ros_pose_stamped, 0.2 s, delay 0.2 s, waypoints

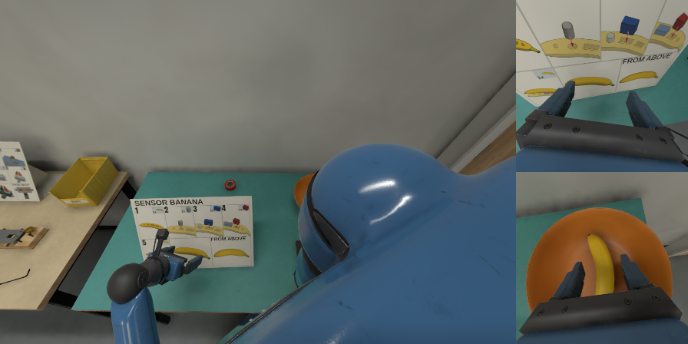R 252 -671 96, 44 -40 -80, -67 -74 1, 66. L 423 -48 161, 27 -51 -82, -88 -48 0, 94. Base. Camera 88 -56 806, 49 -48 -72, -70 -71 0
right_pose: {position: {x: 0.2515, y: -0.6711, z: 0.0957}, orientation: {x: 0.887, y: -0.339, z: 0.291, w: 0.117}}
right_gripper: {position: 0.0660}
left_pose: {position: {x: 0.4234, y: -0.0481, z: 0.1612}, orientation: {x: 0.819, y: -0.488, z: 0.259, w: 0.154}}
left_gripper: {position: 0.0940}
base: {forward: 0.0000, left: 0.0000, turn_left: 0.000}

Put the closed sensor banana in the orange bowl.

right_pose: {position: {x: 0.2367, y: -0.6580, z: 0.1344}, orientation: {x: 0.887, y: -0.340, z: 0.290, w: 0.115}}
left_pose: {position: {x: 0.4234, y: -0.0478, z: 0.1613}, orientation: {x: 0.820, y: -0.487, z: 0.258, w: 0.151}}
base: {forward: -0.0002, left: -0.0002, turn_left: 0.000}
